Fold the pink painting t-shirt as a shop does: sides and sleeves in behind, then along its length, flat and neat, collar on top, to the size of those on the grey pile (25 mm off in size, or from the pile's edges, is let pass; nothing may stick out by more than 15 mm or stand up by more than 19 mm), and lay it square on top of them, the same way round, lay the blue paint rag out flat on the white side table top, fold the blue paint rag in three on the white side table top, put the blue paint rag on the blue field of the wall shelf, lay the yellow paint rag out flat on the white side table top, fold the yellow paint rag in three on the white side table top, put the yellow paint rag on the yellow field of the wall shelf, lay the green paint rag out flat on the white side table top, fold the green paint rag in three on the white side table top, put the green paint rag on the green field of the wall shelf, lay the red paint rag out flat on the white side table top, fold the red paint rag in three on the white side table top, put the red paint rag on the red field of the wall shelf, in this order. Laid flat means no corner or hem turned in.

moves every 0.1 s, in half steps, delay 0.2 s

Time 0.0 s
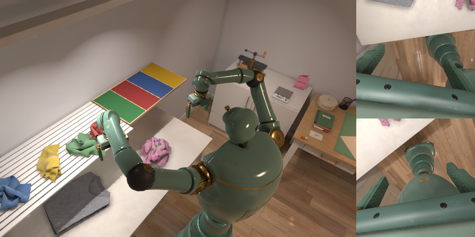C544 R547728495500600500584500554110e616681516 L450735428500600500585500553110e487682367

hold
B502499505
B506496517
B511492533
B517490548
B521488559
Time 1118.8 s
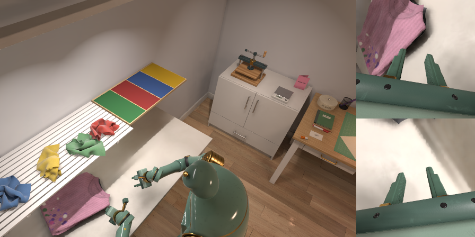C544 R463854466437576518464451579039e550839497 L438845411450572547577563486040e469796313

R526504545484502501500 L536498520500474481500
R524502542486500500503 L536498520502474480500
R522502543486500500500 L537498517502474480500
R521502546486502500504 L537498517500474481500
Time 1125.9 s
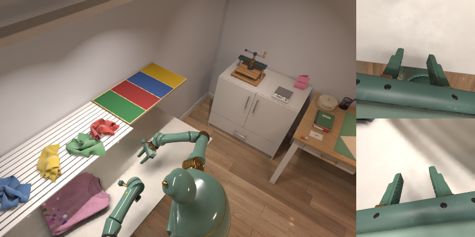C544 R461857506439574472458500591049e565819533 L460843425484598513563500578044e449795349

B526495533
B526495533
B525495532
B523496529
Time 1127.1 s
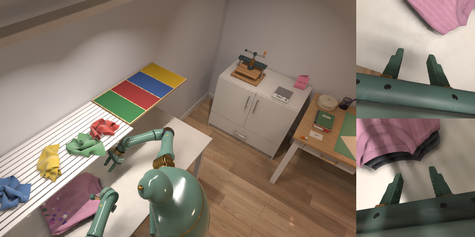C544 R414857488447574459439500579049e511819537 L432843409481598509544500590044e438795332

hold
hold
hold
Re501524494
Re502544487
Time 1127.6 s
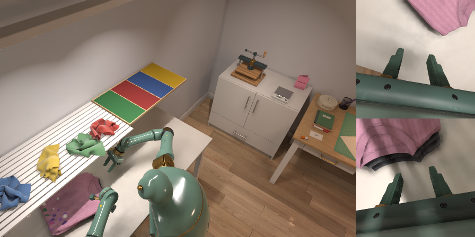C544 R414857488447574459439500579049e510819537 L432843408481598509544500590044e438795331

Re499552484
Re497552480
Re497558476
Re495544480
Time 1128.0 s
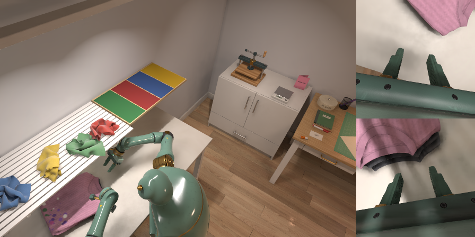C544 R414857488447574459439500579049e510829533 L432843408481598509544500590044e438795332

hold
hold
hold
R475498506
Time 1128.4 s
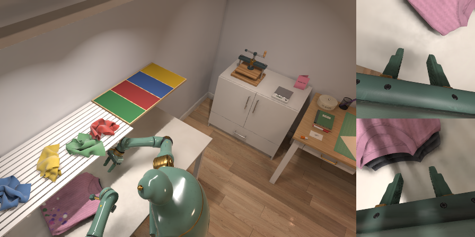C544 R414857488447574459439500579049e510835531 L432843408481598509544500590044e438795331

R450498510
R441496511e445474511
R441494511
R440494514
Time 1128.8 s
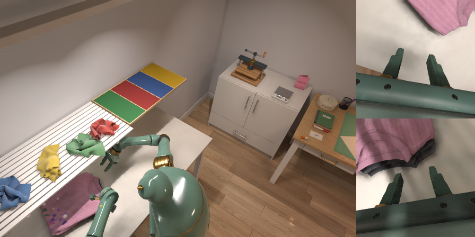C544 R405857489447575459439500579049e502831533 L432843408481598509544500590044e438795331

R446496515501500502500
R466498509
hold
hold
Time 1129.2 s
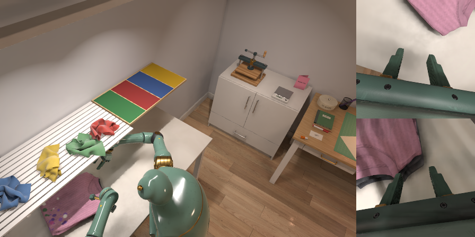C544 R394856492447575459438500579049e492827533 L432843408481598509544500590044e438795332

hold
R500498500
hold
R485498491
R459496472e450524477
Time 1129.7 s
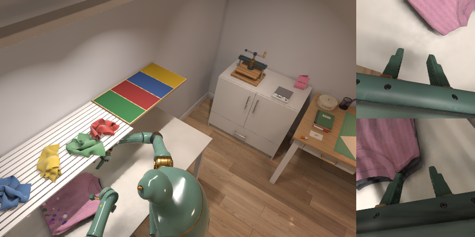C544 R394856492447574459439499579049e492827533 L432843408481598509544500590044e438795331

R438494456
R432492451
R448492462
R477496482
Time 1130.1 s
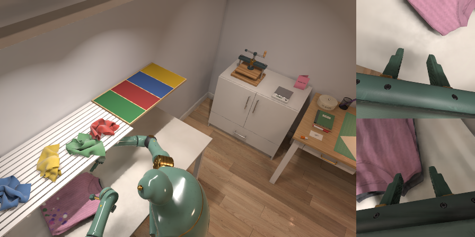C544 R384856485447574459438500579049e483832528 L432843408481598509544500590044e438795332

hold
hold
hold
R474500495499500491500
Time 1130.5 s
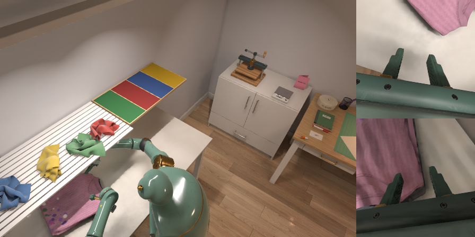C544 R379855482447574459438500579049e475834524 L432843408481598509544500590044e438795332

R447502491500500481500
R439502489502500477500
R442500489502498477500
R442498489501498478500
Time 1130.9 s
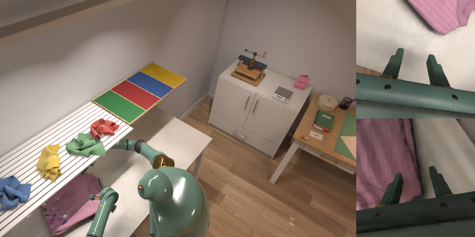C544 R372856480454579459438505579049e467834519 L432843408481598509544500590044e438795331

R446498489502500480500
R467498492
R489496497502500496500
R501498502
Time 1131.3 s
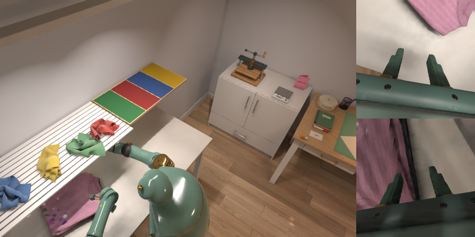C544 R360856478468585459439514578049e447827504 L431843408481598509544500590044e438795332

hold
hold
hold
R500498493
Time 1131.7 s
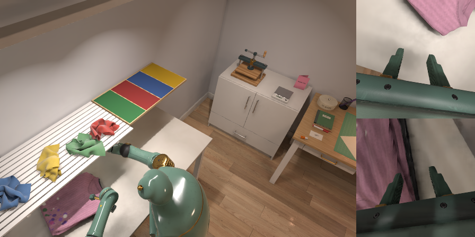C544 R360856478468586460439514578049e447826504 L432843408481598509544500590044e438795332

R500498481501500502503
R498498471
R498498463501500502493
R499498461501502502500
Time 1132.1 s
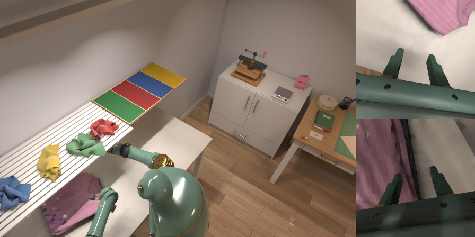C544 R359856474468586460439513578052e446827503 L432843408481598509544500590044e438795331

R498498459502502503496
R498498459
R499498461503500501500
R499504465
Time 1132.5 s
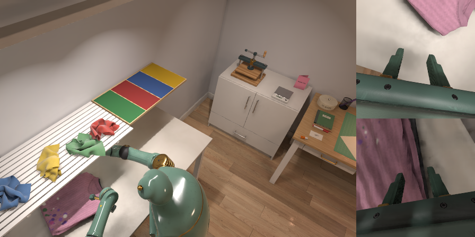C544 R359856466466586461440511579043e445828500 L432843408481598509544500590044e438795331

R499510472501500502500
R501522483
R501530490500500500503
R501526497
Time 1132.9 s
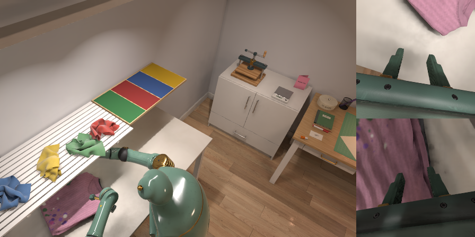C544 R358858459465586462440510579043e445830498 L432843408481598509544500590044e438795331

R499518498500500500496
R500510500
hold
hold
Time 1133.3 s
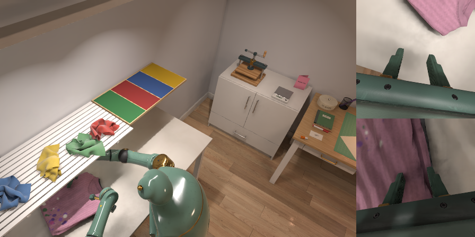C544 R358863459466586463440510579042e445832497 L432843408481598509544500590044e438795331

R502498499501500502490
R502498499501500502490
R500498500500500500497
hold
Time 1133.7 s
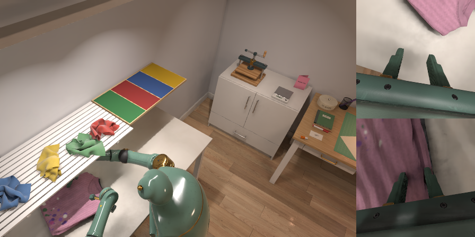C544 R358863459465586463439509579032e445832497 L432843408481598509544500590044e438795331

hold
hold
R503500501498500501490
R501500502
R498498501500500500497
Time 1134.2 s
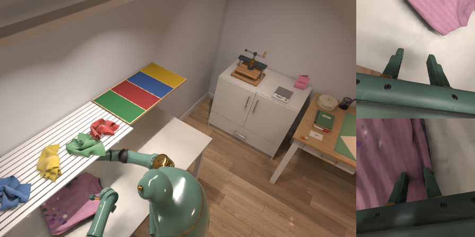C544 R358863459465586463440510579029e445832497 L432843408481598509544500590044e438795331

hold
hold
hold
R501500502500500500492
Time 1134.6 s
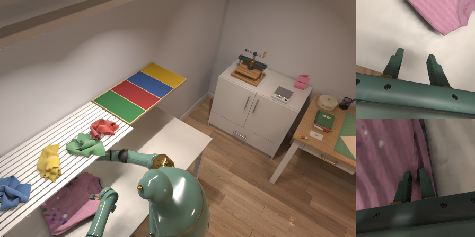C544 R358863459465586462440510579016e445832497 L432843408481598509544500590044e438795331

R501500502500500500492
R500498500500500500495
hold
hold
